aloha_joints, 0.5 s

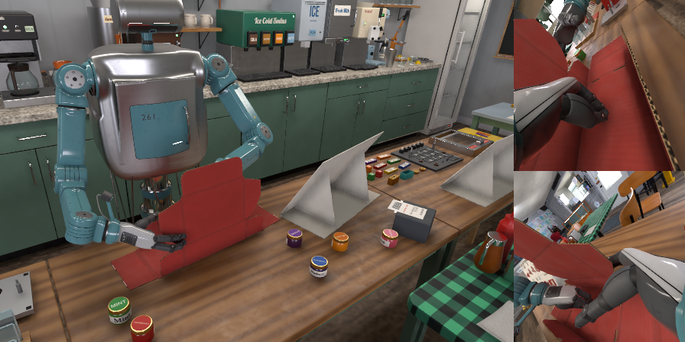R joints 20 13 0 80 83 -76 15, 473 -114 122, -32 92 -20, 93 27 -26, 96, tips 15 -12 123, 21 98 126, 4 106 125. L joints 39 24 -63 95 40 -54 0, 430 15 17, 0 -1 -100, -53 85 -1, 0, tips 14 -44 123, 21 -49 125, 6 -48 125. Torso joints 339. Base. Camera 1282 -382 706, -74 51 -44, 55 83 4
[0.684, 0.418, -1.098, 1.667, 0.699, -0.940, 0.001, 0.00, 0.014, -0.044, 0.123, 0.021, -0.049, 0.125, 0.006, -0.048, 0.125, 0.354, 0.234, -0.007, 1.391, 1.443, -1.326, 0.261, 1.00, 0.015, -0.012, 0.123, 0.021, 0.098, 0.126, 0.004, 0.106, 0.125, 0.339, 0.000, 0.000, 0.000]

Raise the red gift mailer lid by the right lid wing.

[0.677, 0.414, -1.104, 1.652, 0.695, -0.930, -0.005, 0.00, 0.019, -0.069, 0.110, 0.019, -0.032, 0.116, 0.005, -0.040, 0.120, 0.558, 0.198, -0.029, 1.019, 1.497, -1.389, 0.224, 1.00, 0.015, -0.012, 0.123, 0.021, 0.095, 0.127, 0.004, 0.106, 0.125, 0.339, 0.000, 0.000, 0.000]
